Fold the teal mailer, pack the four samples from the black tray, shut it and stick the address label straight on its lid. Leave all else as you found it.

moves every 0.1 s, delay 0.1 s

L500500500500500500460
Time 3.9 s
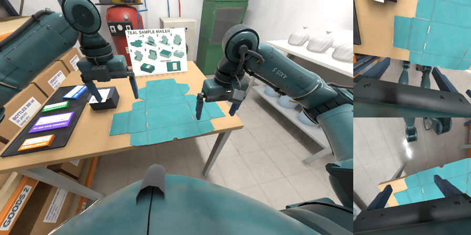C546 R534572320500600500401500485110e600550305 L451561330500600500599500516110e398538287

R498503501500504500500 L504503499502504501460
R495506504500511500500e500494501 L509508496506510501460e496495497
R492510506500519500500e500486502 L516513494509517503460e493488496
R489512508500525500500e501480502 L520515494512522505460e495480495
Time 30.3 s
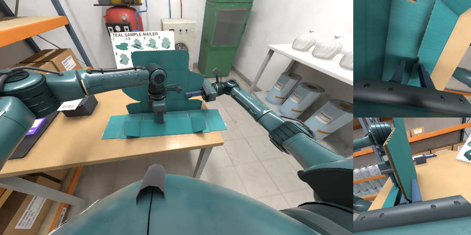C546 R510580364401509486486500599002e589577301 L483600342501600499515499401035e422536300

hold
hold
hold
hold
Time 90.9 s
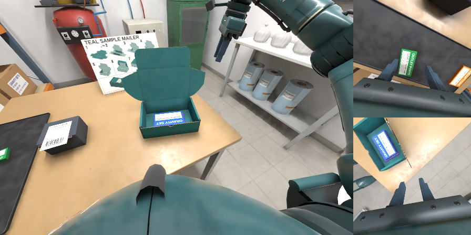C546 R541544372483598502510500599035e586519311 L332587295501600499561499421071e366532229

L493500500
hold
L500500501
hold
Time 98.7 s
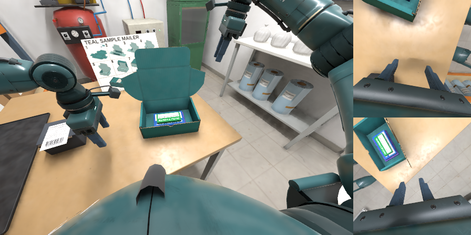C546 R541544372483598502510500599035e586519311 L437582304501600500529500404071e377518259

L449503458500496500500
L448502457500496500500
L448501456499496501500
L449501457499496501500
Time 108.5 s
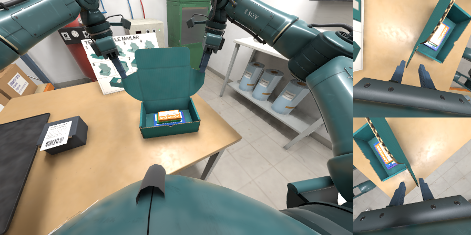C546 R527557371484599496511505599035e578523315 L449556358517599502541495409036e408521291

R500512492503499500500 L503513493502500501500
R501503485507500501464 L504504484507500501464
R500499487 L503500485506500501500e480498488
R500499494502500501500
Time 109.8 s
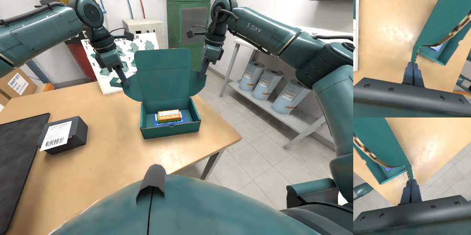C546 R526562367482598502516500599001e586528313 L450561353515599508547499412002e401525288

R498500488500529500500 L506500490500471500500
R496500487501532500500 L509501489501468500500
R494500487501532500500 L510502489502468500500
R493500487502532501500 L511502489503468500500e498493497
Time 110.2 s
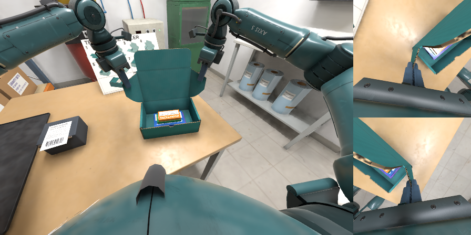C546 R525562363484598509548500587001e589528311 L453561350512598513574500433002e399524287

R492501486503531501500 L512502489504469499500e499491497
R491502486504531502500 L514504489505469499500
R489504487506532503500 L515505491507469499500
R488504488507530505500 L515506492508470498500
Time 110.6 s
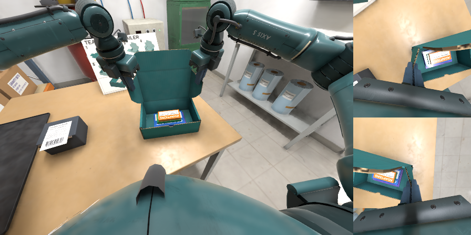C546 R522562357489597521582497557001e592526310 L458562345504597523596503473002e398521286

R488504487507528506500e498495500 L515507492509472497500
R489506487509525507500 L514509492511475497500
R490508487511521507500 L513511491513479497500
R493511487513514506500 L510513491515486499500
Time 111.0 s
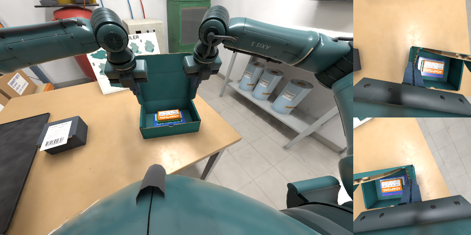C546 R517565352494592540599500514001e593526310 L465564341493592539598499518002e401520287

R496512488514506505500 L507514491515493500500
R499512489513500503500 L504513491514500502500e498501499
R500510491510496501514 L501512492511503503500
R499507494506496500500 L501508495506504502500
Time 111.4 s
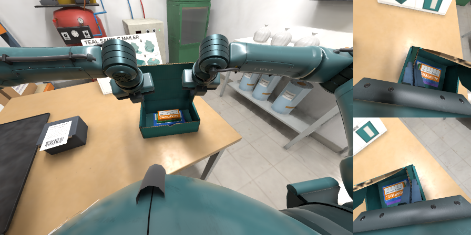C546 R517569348493582557600505505001e595528308 L466569338489582556596495527002e400520287

R499503498501498499500 L501505498501502501500
R500501500
R500500500499499500500
R501498499499494505500
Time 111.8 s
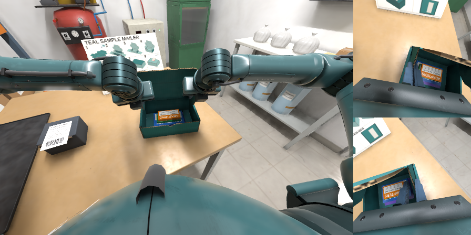C546 R517570346491579561600504508016e597529308 L466570337488578561597495524002e400521287

R503494497498489510500
R504489495498485517500
R503485493498482522500
R505483492497483524500
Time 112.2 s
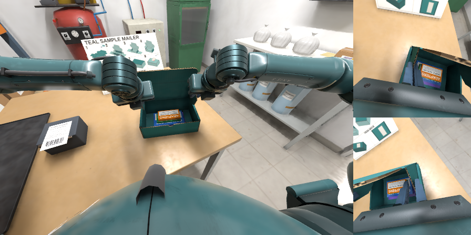C546 R518568345473577557596518522016e607532301 L466570337489578561597495524002e400521287

R508482492496485526510
R513483493494488527500
R517485496491491527500
R514488501487495526500
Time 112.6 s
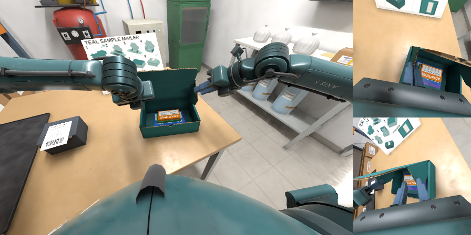C546 R522560341432561541573556539026e625538279 L466570337489578561597495524002e400521287

R508491503483498524500
R503493504479499521500
R502494504477500520500
R500494504476499519500
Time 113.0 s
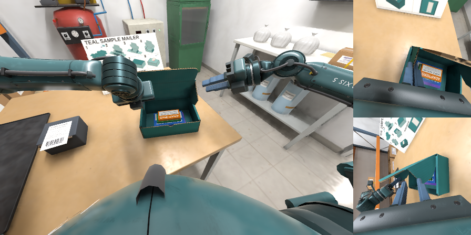C546 R526556343413543526549585522026e626541276 L466570337489578561597495524002e400521287

R499494504475499518500
R498494504474498517500
R499494504473497515500e494504511
R499494504473496514500
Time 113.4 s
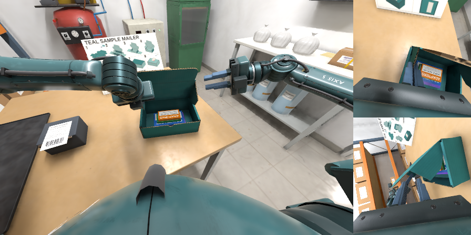C546 R525554344405529513528596493026e625543278 L466570337489578561597495524002e400521287

R499493504473495513500
R499494504473494513500
R500494504473493512500
R500494504474492510500
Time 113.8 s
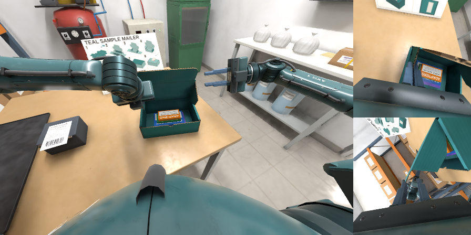C546 R525551346400509497510588453026e620547285 L466570337489578561597495524002e400521287

R500494504473491509500
R498494503473489508500
R494493502474488508500
R485490500477489506500
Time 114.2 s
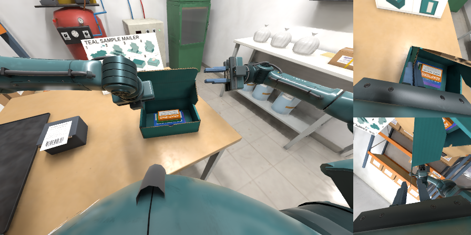C546 R525548347401494484508568427026e616549291 L466570337489578561597495524002e400521287

R476489497481491504500
R473491495489495503500
R474494494496498501474
R484497495
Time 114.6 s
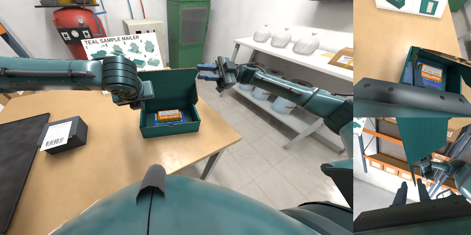C546 R515544346405481474515546413024e609552298 L467570337489578561597495524002e400521287

hold
hold
hold
hold
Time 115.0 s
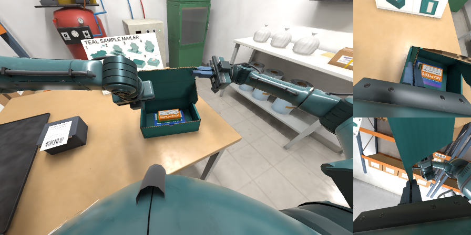C546 R513544345405482474515547413001e608552298 L467570337488578561597496524002e400521287

hold
hold
hold
L500500500500500500500
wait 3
L500500500500500500515
L500500500500500500514
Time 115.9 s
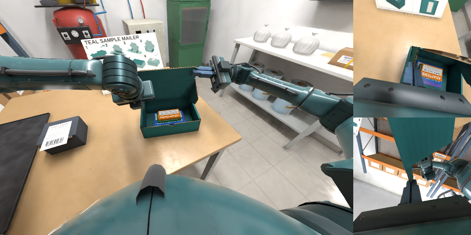C546 R513544345405482474515547413001e608552298 L466570337488578561597496524005e400521287

hold
hold
hold
L500498498500504497500
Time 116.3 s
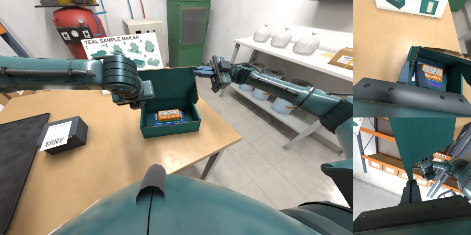C546 R513543345405482474515547413001e608552298 L466570337488578561597496524016e400521287

L499494495501510493500
R501505499505500501500 L497486490502514487500
R502510497512500502500 L496478486503515483500
R503514493520500503500 L484478485503512485500
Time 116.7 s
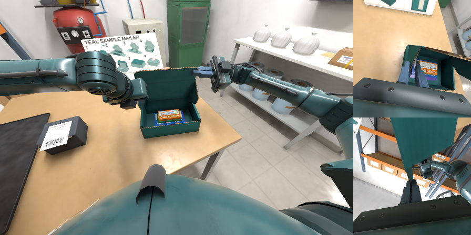C546 R513544344405482473514554417001e608552298 L465565333512577563598479507016e387524277

R504517490525500504500 L471483486502508490540
R503518489528500505500 L476486493499510500540
R502515488529500505500 L494485501496514511540e501485497
R503515488530500505500 L507484506494518518540
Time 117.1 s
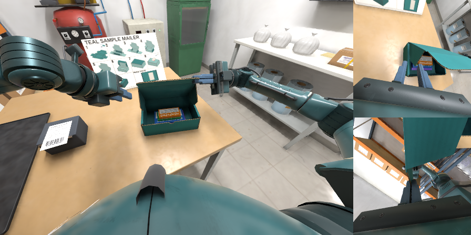C546 R514550339406488467510581443001e609555296 L458558330523577560597478491037e378524264

R503515489530500505500 L509482506493520519540
R503515490530500505500 L508481506493521517540
R502515491529500505500 L508481506493521516540
R501515492529500505500 L510483507493521516540
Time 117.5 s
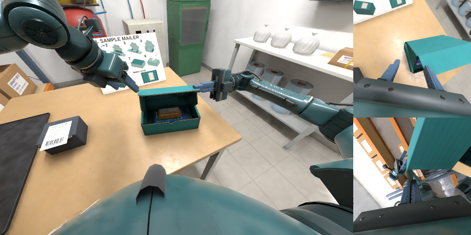C546 R515556335407496464503598481001e610558294 L461550332518587545593500464073e386516272

R501516493529500504500e504501495 L512485507493522515538
R501516494530500504500 L514490506492523513500
R501516496530500505500 L517494505492523512500
R500516498529500505500 L522501505492523512500
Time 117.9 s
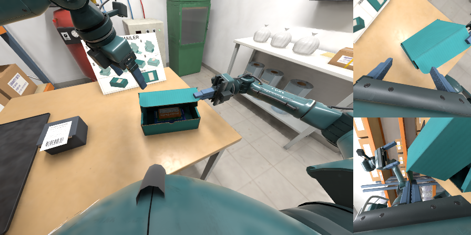C546 R516563332407504464496597523001e612559292 L467545334512595530575511435109e397511281

R500516499529500504500 L527507505492523511500
R500516500529500504500 L531514504491523510500
R500517500529500505500 L534518504491524509500e541502522
R500516501529500505500 L536520504491524507500e543504520
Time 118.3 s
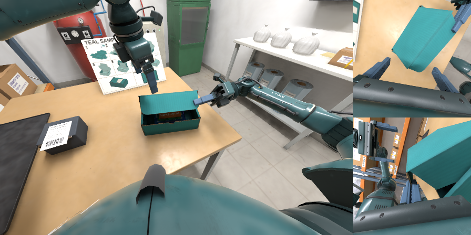C546 R516569332406511467490583555001e612561291 L477549336506599516551511415110e409510289

R499513503529500504500 L536519504490524506500
R499510504524500504500 L530516503491520505500
R499508503518500503500 L522510502494514503500
R500505502511500501500 L511505501497508501500
